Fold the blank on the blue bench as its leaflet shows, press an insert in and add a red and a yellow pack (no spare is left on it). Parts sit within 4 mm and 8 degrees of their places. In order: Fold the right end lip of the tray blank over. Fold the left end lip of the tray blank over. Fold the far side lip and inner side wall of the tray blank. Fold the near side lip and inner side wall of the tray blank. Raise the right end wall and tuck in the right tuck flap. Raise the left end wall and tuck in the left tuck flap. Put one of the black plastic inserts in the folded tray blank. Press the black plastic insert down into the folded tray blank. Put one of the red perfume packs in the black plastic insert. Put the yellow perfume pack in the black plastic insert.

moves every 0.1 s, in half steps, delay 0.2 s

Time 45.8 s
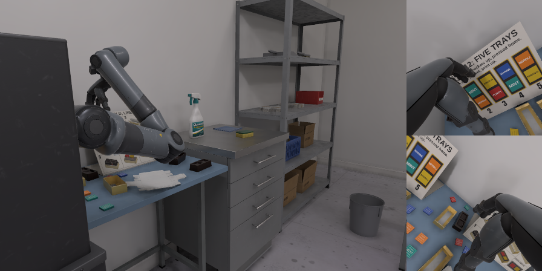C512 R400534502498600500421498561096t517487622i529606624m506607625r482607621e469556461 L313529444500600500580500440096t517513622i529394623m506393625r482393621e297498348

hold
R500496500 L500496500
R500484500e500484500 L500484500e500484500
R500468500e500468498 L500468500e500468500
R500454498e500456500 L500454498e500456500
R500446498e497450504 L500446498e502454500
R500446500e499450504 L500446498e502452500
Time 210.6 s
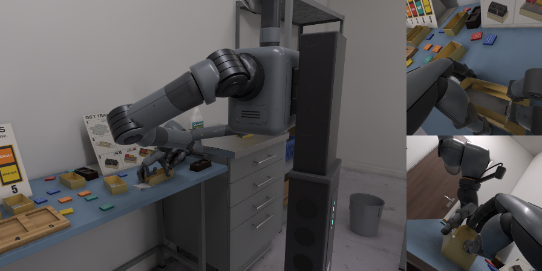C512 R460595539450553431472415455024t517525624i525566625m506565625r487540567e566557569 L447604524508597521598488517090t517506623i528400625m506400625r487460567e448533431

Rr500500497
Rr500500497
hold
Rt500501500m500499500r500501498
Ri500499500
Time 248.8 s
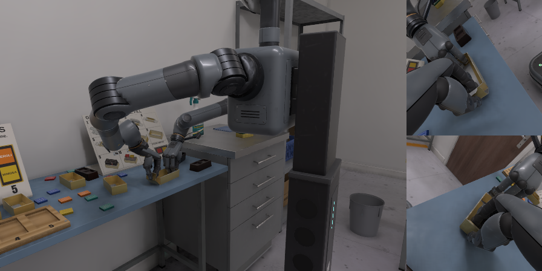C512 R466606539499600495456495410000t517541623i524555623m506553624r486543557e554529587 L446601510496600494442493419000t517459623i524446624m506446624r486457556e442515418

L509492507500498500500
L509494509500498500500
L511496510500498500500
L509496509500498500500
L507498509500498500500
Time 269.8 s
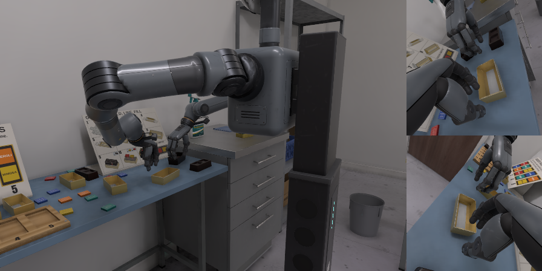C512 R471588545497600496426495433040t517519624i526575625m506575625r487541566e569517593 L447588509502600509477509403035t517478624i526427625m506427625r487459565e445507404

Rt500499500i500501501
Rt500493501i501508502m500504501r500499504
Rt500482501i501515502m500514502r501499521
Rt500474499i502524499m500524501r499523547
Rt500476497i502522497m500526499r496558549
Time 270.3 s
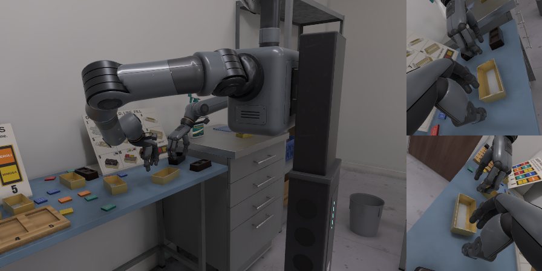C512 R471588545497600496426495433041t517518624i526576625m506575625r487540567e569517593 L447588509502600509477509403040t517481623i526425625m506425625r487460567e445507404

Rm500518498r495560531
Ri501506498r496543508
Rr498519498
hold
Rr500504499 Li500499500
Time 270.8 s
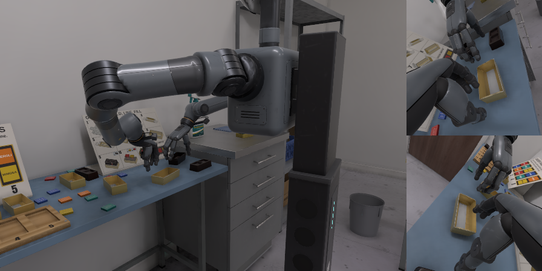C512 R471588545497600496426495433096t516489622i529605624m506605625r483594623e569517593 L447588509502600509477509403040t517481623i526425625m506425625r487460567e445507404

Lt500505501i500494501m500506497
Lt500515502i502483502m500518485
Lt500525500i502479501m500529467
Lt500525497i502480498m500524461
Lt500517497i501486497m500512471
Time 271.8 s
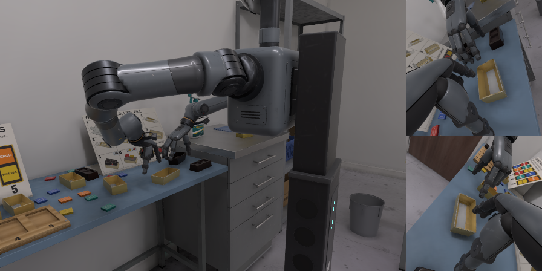C512 R471588545497600496426495433096t516488622i529603624m506607625r482607621e569517593 L447588509502600509477509403071t516512622i529395624m506455579r487460567e445507404

Le495474509
Le492462515
Re498502500 Le491460519
Le494462517
Le495464520
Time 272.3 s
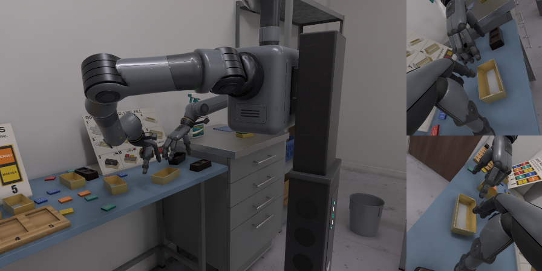C512 R471588545497600496426495433096t516488622i529603624m506607625r482607621e569517593 L447588509502600509477509403071t517513622i529395624m506456575r487460567e444502406

Le496468518
Le498476518
Le498472516
hold
Le499478510
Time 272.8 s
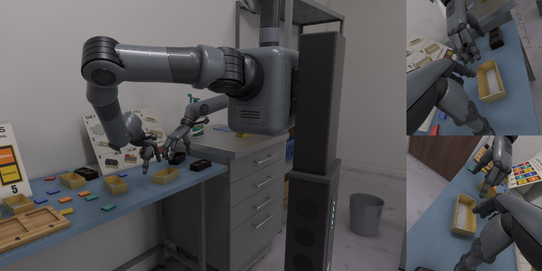C512 R471588545497600496426495433096t516488622i529603624m506607625r482607621e569517593 L447588509502600509477509403071t517513622i529395624m506456575r487460567e443493411

L500502498e498478512
Le500478516
hold
Le501484510
hold
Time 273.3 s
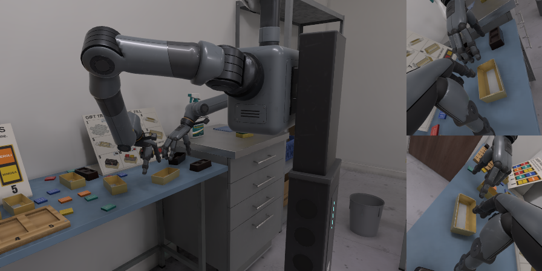C512 R471588545497600496426495433096t516488622i529603624m506607625r482607621e569517593 L446588509503600509477509403071t517513622i529395624m506456575r487460567e442487414

Le500484512
hold
hold
Le501488508
R500498500500502500500t500508502i500498501m500498500r500497500 L496498501500498500500t500496502i500502501
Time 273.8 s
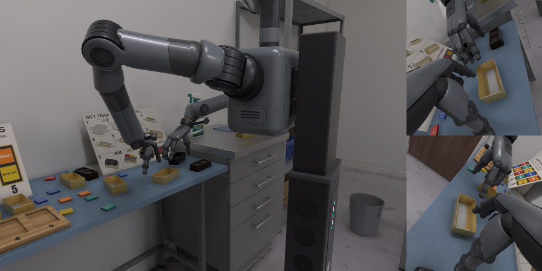C512 R471588545497600496426495433096t516488622i529603624m506607625r482607621e569517593 L447588509503600509477509403071t517513622i529395624m506456575r487460567e443484416

R505494505500514500500t500510502i500496501m500492500r501492500 L487496506498486500500t499490502i499508501
R513490510500526500500i500496500m500490500r501490500 L470492512498470500500t500489501i499511501
R516490512500532498500i500496500m500496500r500496500 L462494513498464500500t500489500i499511500
R518492513500532498500i500497500m500496500r500496500 L458498514498462500500t500490495i499511494
R518496513500532500500t500502500i500500501m500499500r500498500 L457502516498462500500t500488488i499512489
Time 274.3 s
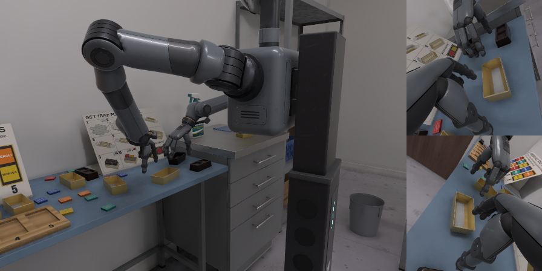C512 R472587546496600496420495441086t516497624i528599625m506600625r483600621e572517594 L444587511502600508488508401058t517504624i528403625m506456575r487460567e443485415

R518498515500532500500t500509501i500497501m500497500 L457502516498462500500t500488485i499512485
R518498515500532500500t500501500i500500499m500500499 L459502519500462500500t500491492i500505495
R518498515500530500500t500507501i500496500m500498500 L461502519500464500500t500495500i500505499m500500498r500500498
R518500513500530500500t500495499i500503499m500500501 L461504517498464500500t500498497i500502497m500500499r500500499
R520502513500532498500i500500499m500500501 L459506517498462500500t500499499i500502498
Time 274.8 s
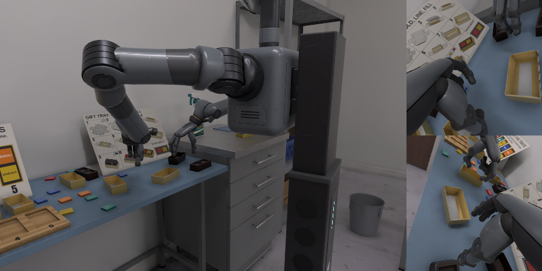C512 R476585549496600497407496464077t517502624i528596626m506596625r483596621e582518593 L434587515501600507519506402032t517487611i527421612m506456575r487460567e442497411

R518502515500532498500i500500499 L459506517498464500500t500494498i499505498m500500498r500500498
R518502515500532498500 L459506517498464500500t500500499i500500499m500500501r500500501
R518502513500532500500m500500499 L461506517498464500500t500499499i500501498m500501500r500500501
R518502513500530500500 L461508517500464500500t500503499i500498499m500500502r500500502
R518504515500530498500 L462508515498462500500t500502499
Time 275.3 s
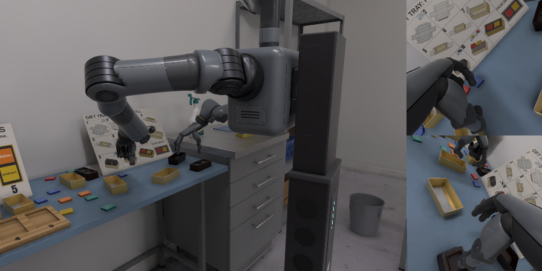C512 R481585553497600498400497496081t516498624i528595625m506596625r483596621e589522591 L421589521500600505554504416023t517481609i526426610m506456573r487460565e441504415

R518504515502532498500e513508494 L464508515498462500500
R518506513502532498500 L463508517498464500500i500499500
R518506513500532498500 L461510517498464500500
R518508515500532500500 L461512517498464500500
R516508514500530500500 L461512517498464500500
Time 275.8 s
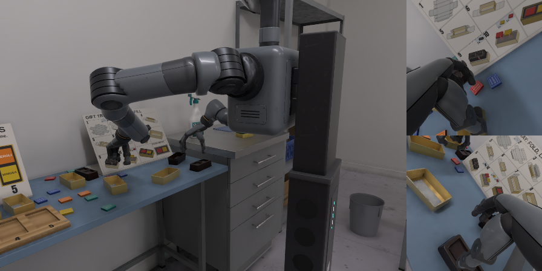C512 R485586557497600499403497523081t516498624i528595625m506596624r483596621e593525589 L412591525500600503577502437027t517484608i527425609m506456575r487460567e441510424

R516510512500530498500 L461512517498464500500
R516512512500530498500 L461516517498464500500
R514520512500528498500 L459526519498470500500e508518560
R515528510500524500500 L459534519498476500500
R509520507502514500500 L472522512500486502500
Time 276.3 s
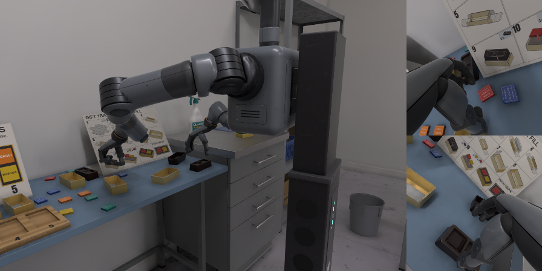C512 R490589561498600500415498552081t516498624i528595625m506596624r483596621e595529586 L400595531501600501595500469027t517484608i527424609m506456575r487460567e442516437

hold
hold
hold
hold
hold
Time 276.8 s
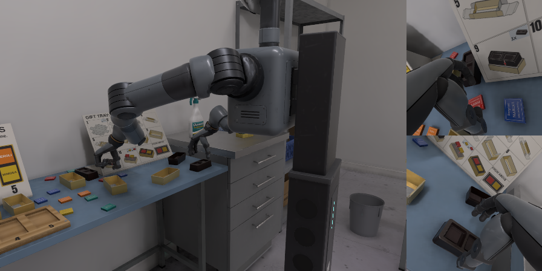C512 R492593563498600501422498562081t516498624i528595625m506596624r483596621e596533585 L394600534501600501598500481027t517484608i527424609m506456575r487460567e443519445

R502520500t500503500i500498500m500499500r500495500 L489502480500502500500
R502540500498500500500t500505501i500496501m500498501e499508496 L477502459500504500500
R502544498t500502500i500497500m500497500r500499500 L471502450500504500500
R500534498t500503500i500498500m500499500r500499500 L474502454498504500500
R500526500t500509500i500495500m500498499 L484502472
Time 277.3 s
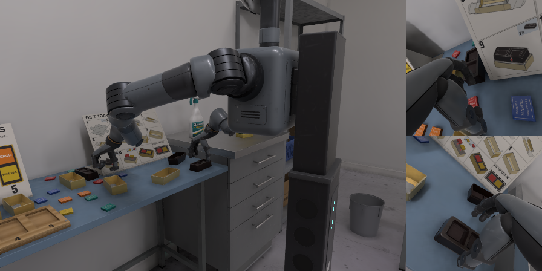C512 R492596563498600501421498562079t517499624i528594625m506596624r483594621e596534584 L392600530500600500598500480027t517484608i527424609m506456575r487460567e443518441

R500514502t500499500i500499500m500499500
Rt500505500i500496500m500496500 L500498500
Rt500497500i500501500m500498501
R500500500t500500499i500498500m500497500r500498500
Rt500504500i499493500m500493500r501492500
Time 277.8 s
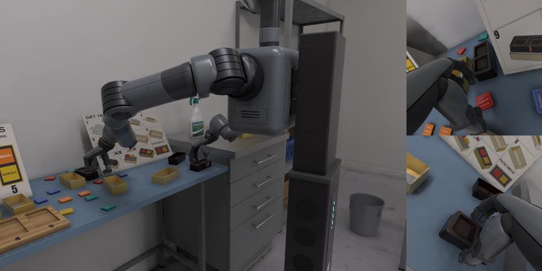C512 R492603563498600500421498562070t517505624i527589625m506592624r483592621e596536583 L388600523500600500597500478027t517484608i527424609m506456575r487460567e442517437

Rt500510500i499489500m500488500r501489500
Rt500511500i499489500m500488500r501489500
Rt500510500i499488500m500488500r501488500
Rt500509500i499495500m500495500r501489500
Rt501502500i500499500m500500499r501494500
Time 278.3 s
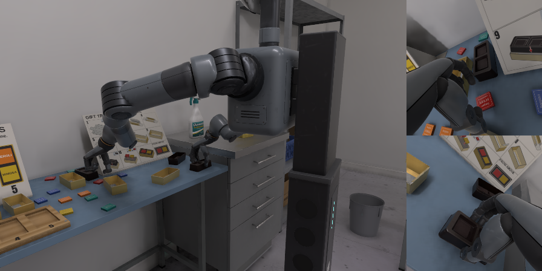C512 R492603563498600500421498562050t517513624i526579625m506580625r484581621e596536583 L388600523500600500597500478027t517484608i527424609m506456575r487460567e442517437

Rt501510499i500497499m500500499r500499499
Rt501518497i499492498m500497499r500497499
Rt500519497i499491498m500496499r500498499
Rt500520496i499488498m500493499
hold
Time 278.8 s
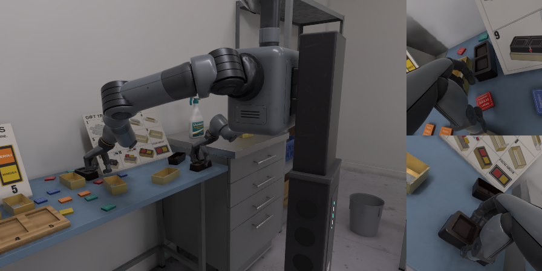C512 R492603563498600500421498562046t517514624i526577625m506577624r485576621e596536583 L388600523500600500597500478027t517484608i527424609m506456575r487460567e442517437

Rt501519497
Rr500498500
hold
R498494498
R488466486500498500500
R474438472500496500500
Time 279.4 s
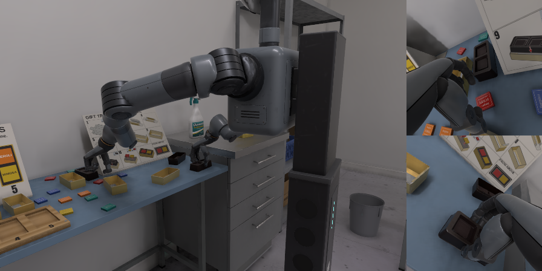C512 R492603563498600500421498562045t516514624i526576625m506576624r485576621e596536583 L388600523500600500597500478027t517484608i527424609m506456575r487460567e442517437

R457436458500494500500
R445448446500492498500
R438460437500490498500e416528494
R434470434500490500500e411526490
R435478432500490500500
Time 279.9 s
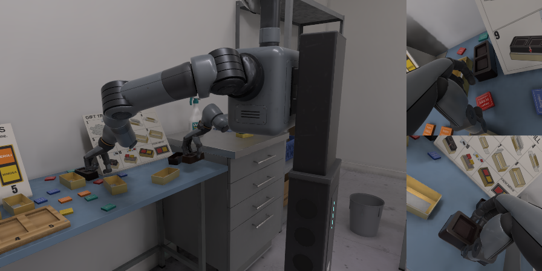C512 R482589553498600500418499558045t516514624i526576625m506576624r485576621e586539583 L388600523500600500597500478027t517484608i527424609m506456575r487460567e442517437

R435484432500490500500
R435492432500490502500
R434502434500490502500
R440520439500492500500e430514466
R449534449e442512468
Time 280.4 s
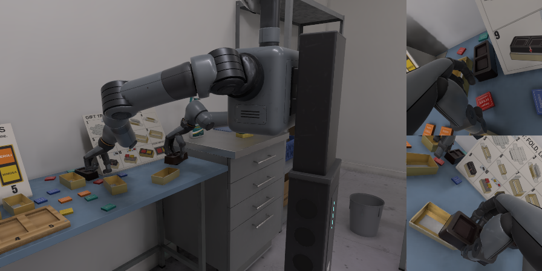C512 R464585535498600500413499550045t516514624i526576625m506576624r485576621e562547578 L388600523500600500597500478027t517484608i527424609m506456575r487460567e442517437

R470528470500498502500
hold
R502500500
hold
hold
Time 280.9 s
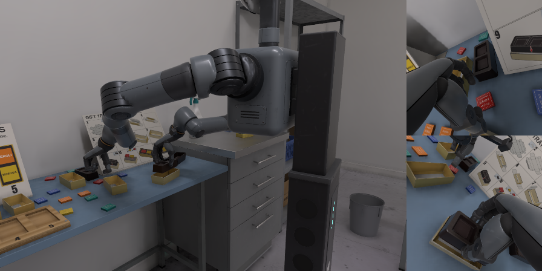C512 R455590526498600500412499547045t516514624i526576625m506576624r485576621e550549572 L388600523500600500597500478027t517484608i527424609m506456575r487460567e442517437

hold
R500500502500500484500
R499500504502500470500
R495502503502502468500
R494506501500502472500
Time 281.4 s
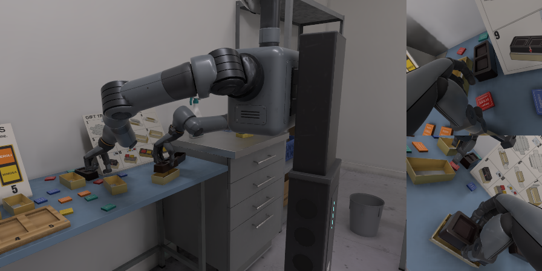C512 R456590526506600500412505547045t516514624i526576625m506576624r485576621e549549571 L388600523500600500597500478027t517484608i527424609m506456575r487460567e442517437

R498510502500502484500
R502514500
R501512496
R497506494
R495502491
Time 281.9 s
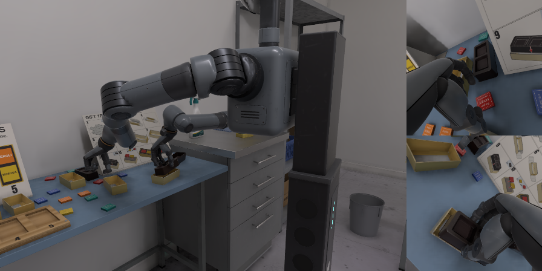C512 R456593527522598500415519549045t516514624i526576625m506576624r485576621e541548568 L388600523500600500597500478027t517484608i527424609m506456575r487460567e442517437

R495500491
R498502498494500503500
R502504502487500506500
R505506507487500506500
R505506507489500507500
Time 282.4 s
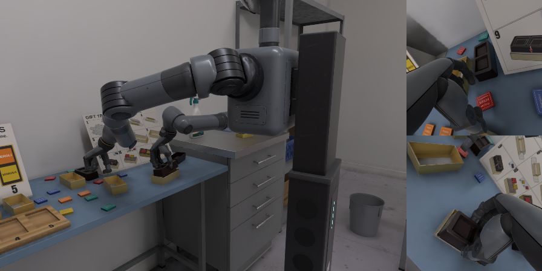C512 R455594525520598497414519548045t516514624i526576625m506576624r485576621e541548567 L388600523500600500597500478027t517484608i527424609m506456575r487460567e442517437

R499504506491500505500
R491502505
R489500505500500500500
R492500503502500500500
R500502502507500511500
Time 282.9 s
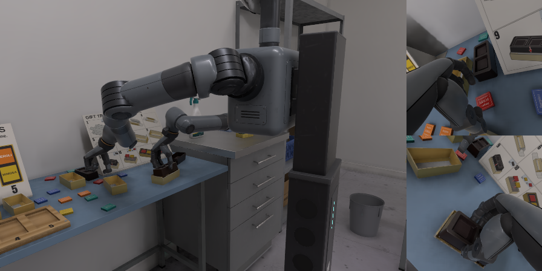C512 R454595527516598490414519546045t516514624i526576625m506576624r485576621e545550569 L388600523500600500597500478027t517484608i527424609m506456575r487460567e442517437

R508504497509500519500
R513508496511500524500
R513510494511500524500e527506506
R507510495508500515500
R502510498
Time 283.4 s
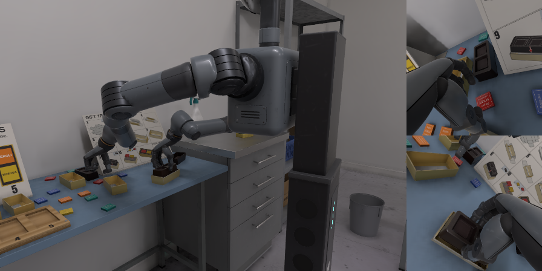C512 R454596527503600498412503547045t516514624i526576625m506576624r485576621e549551569 L388600523500600500597500478027t517484608i527424609m506456575r487460567e442517437

R500508500 L500502500
hold
R502500500
hold
hold
hold
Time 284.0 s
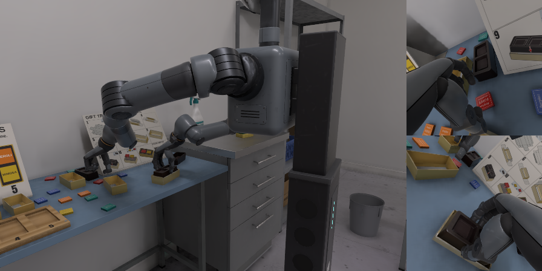C512 R455598526498600500412498547045t516514624i526576625m506576624r485576621e551552570 L388600523500600500597500478027t517484608i527424609m506456575r487460567e442517437

Rt501510499i500495499m500497499r500499500
Rt500501500i500499500m500499500r500499500
Rt500499500i500501500m500501500r500501500
Rt500499500i500502500m500502500r500502500
Rt500499500i500502500m500503500r500503500
Rt500498500i500503500m500503500r500503500
Rt500493500i501508500m500508500r499509500
Rt500494500i501508500m500508500
Rt501496500
Rm500502500
R502488502
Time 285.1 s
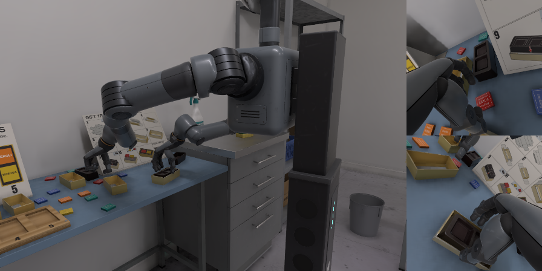C512 R455598526498600500412499547061t516507624i527585625m506585625r484585622e551552570 L388600523500600500597500478027t517484608i527424609m506456575r487460567e442517437

R503468506
R505464507t500506500i499494500m500494500r500495500
Rt500512500i499489500m500489500r501490500
Rt500512500i499488500m500488500r501489500
Rt500511500i499488500m500488500r501488499
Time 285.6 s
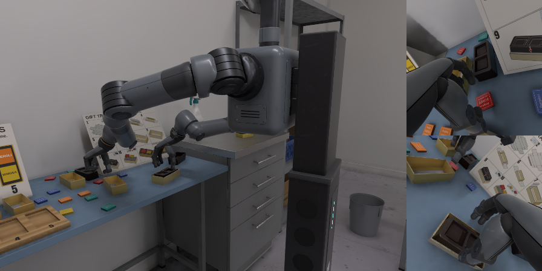C512 R456593527498600500412498547062t517507624i527585625m506586625r484586621e552550571 L388600523500600500597500478027t517484608i527424609m506456575r487460567e442517437

Rt500510500i500495500m500495500r500494499
Rt500502500i500495500m500495500r500494500
R500498500t500503500m500497500
Rm500498500
Rt500509498i500495499m500497499
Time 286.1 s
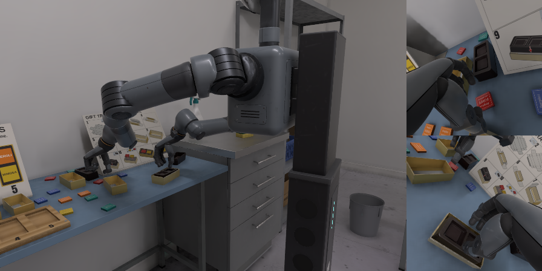C512 R456593527498600500412499547032t517523624i526571625m506571625r485571621e552550571 L388600523500600500597500478027t517484608i527424609m506456575r487460567e442517437

Rt500502500i500499500m500499500
R500506500i500501500
R500518500
R500524498i500501500
R500522498
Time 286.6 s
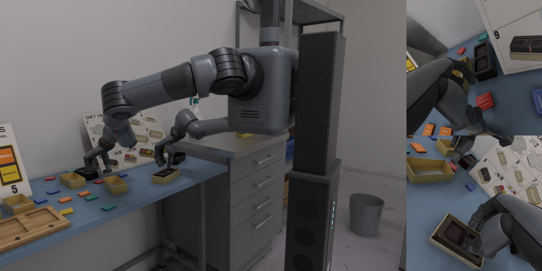C512 R456593527498600500412498547025t517526624i525567625m506568625r485569621e552550571 L388600523500600500597500478027t517484608i527424609m506456575r487460567e442517437

R500520500
R500518500
R502518500
hold
hold
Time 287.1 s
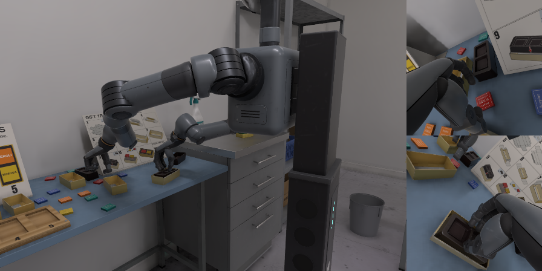C512 R455597527498600500412498547027t517525624i525568624m506568625r485569621e552552570 L388600523500600500597500478027t517484608i527424609m506456575r487460567e442517437

hold
Ri500501501
hold
hold
R504506499i500502501
R505498497
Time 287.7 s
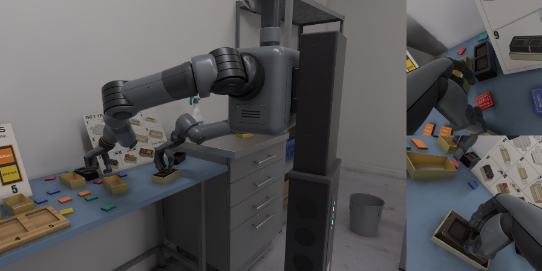C512 R455597527497600500412498547027t517524624i525567625m506568625r485569621e552552570 L388600523500600500597500478027t517484608i527424609m506456575r487460567e442517437

R503502494e496498501
R499510494i500501500e494498501
R501516496
R500520498
R500524498i500501500
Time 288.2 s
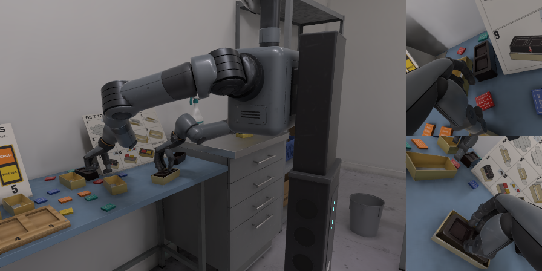C512 R455597526498600500412498548027t517525624i525569625m506568625r485569621e552552570 L388600523500600500597500478027t517484608i527424609m506456575r487460567e442518437

R502526498i500501500
R502526498t500502499
Rt500503499
hold
Rt500504499
Rt500505499i500502501
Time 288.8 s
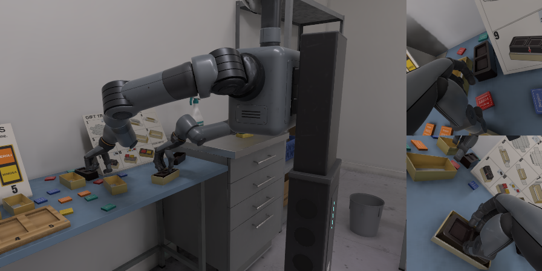C512 R455597526496600500412496548029t516522624i525568624m506568625r485569621e552552570 L388600523500600500597500478027t517484608i527424609m506456575r487460567e442518437

hold
R504522499t501506499i500501500m500499499r500495500
R502510498t501510498i500497500m500497499
R503492505t501512498i500496500
R511468524t501507499i500497500m500501500r500501500
R518448547t500495501i500504501m500506501r499507500
R527452564t499487502i501509501m500509501r499510500
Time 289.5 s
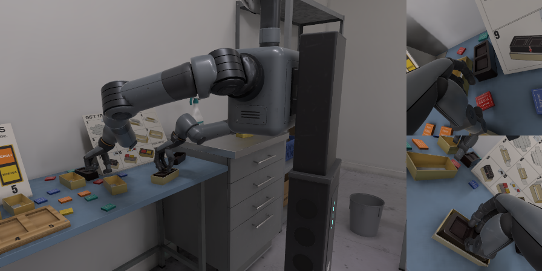C512 R456596527498600500412498547018t517531622i525566624m506566624r486564621e552552570 L388600523500600500597500478027t517484608i527424609m506456575r487460567e442518437

R532464575t499488501r499509500e549466543
R532474579e555462542
R528480575t500497500e554464536
R518488547
R508496517
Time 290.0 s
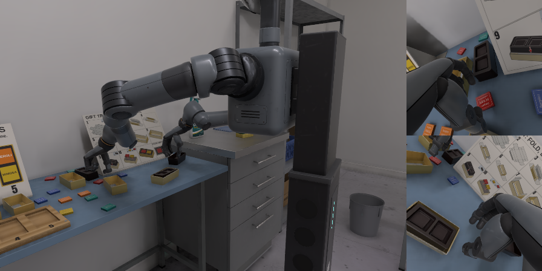C512 R463586543498600500412498547038t516519624i526575625m506575625r485575621e563544580 L388600523500600500597500478027t517484608i527424609m506456575r487460567e442517437

hold
hold
R480508457t500504500i500496500m500497500r500497500
R461516416t500506500i499494500m500495500r501494500
R454518397m500495500
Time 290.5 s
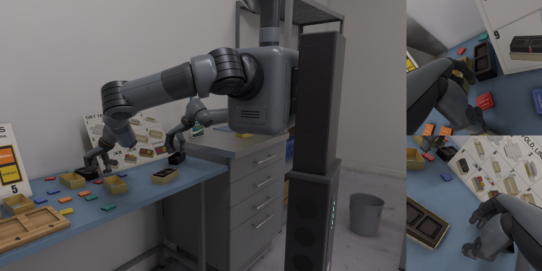C512 R465585549498600500412498548040t516518624i526575625m506575625r485576621e568541583 L388600523500600500597500478027t517484608i527424609m506456575r487460567e442517437

R453522399502498500500t501504499i500497499m500499499r500496500e422528449
R459534405t501509498i500494498m500497499e430522448
R465544418500498502500t500501500i500498500m500499500e445522448
R479538451t500506499i500496500m500497500
R492526483t501510498i500494499m500496499
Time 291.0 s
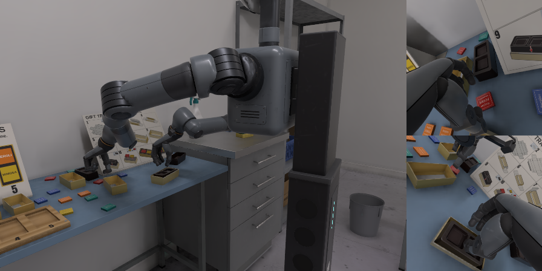C512 R453592523499600501412498547023t517528622i525566624m506569624r485569621e548550570 L388600523500600500597500478027t517484608i527424609m506456575r487460567e442517437

R500520500t500497500i500503500m500500501
R502518502t500493502m500501501
R504518503m500502501
R504522503t499495501i501508502m500502500
R502526502t499494501i501508502
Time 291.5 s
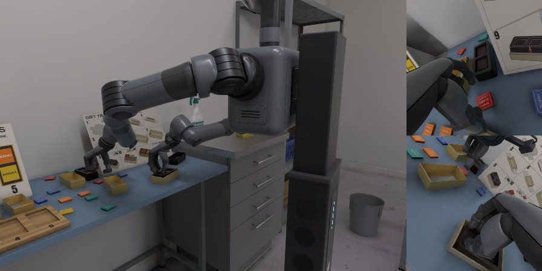C512 R451597519497600500411497546019t517530623i525563623m506567624r485569621e545552566 L388600523500600500597500478027t517484608i527424609m506456575r487460567e442517437

R504528503t499492501i501509502
Rt499492501i501511503m500503501
Rt499491501i501512503
Rt499490502i501513504
Rt499489502i501514504
Rt499488502i501516504
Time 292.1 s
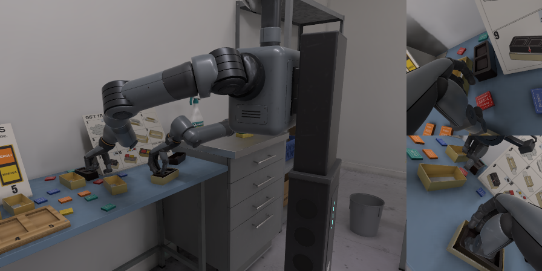C512 R450597519495600500411496546020t517530623i525563623m506568624r485569621e545553565 L388600523500600500597500478027t517484608i527424609m506456575r487460567e442517437

Rt499487502i502517503m500502501
R504524503t499486502i502518503
R504508503i502519503
R504490503t498485502i502518503m500500501
R497464510t499498500i500497499m500499499
R495460520t500506499i499489498m500498499
R489466539t501509499i499488498e497476522
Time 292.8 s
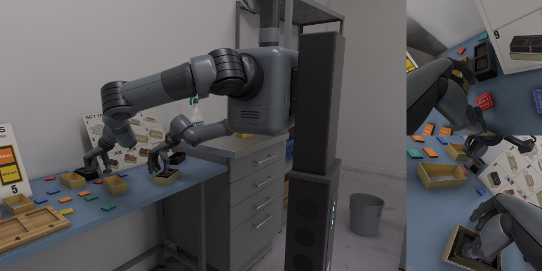C512 R451596519497600500411498546044t516516625i527582627m506570626r485569621e545553566 L388600523500600500597500478027t517484608i527424609m506456575r487460567e442518437

R481472552
R485484538
hold
hold
hold
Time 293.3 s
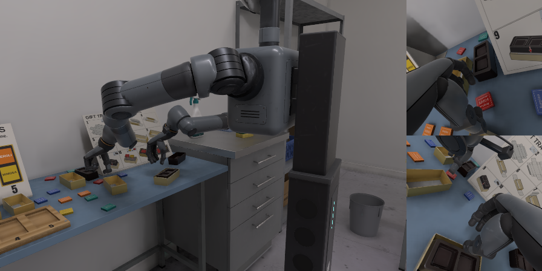C512 R448589528498600500411498546028t517524624i525569625m506569624r485569621e545548570 L388600523500600500597500478027t517484608i527424609m506456575r487460567e442517437

hold
R502510531
R504518557
R504514545
R502504516
